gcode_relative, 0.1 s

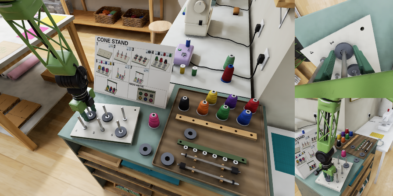R 760 244 28, 0 0 -100, 100 9 0, 51. Camera 435 -260 683, 60 34 -73, 44 -90 -6

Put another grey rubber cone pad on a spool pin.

G91 G1 X0.0 Y0.0 Z0.0 A0.0 B0.0 C0.0 S64.7
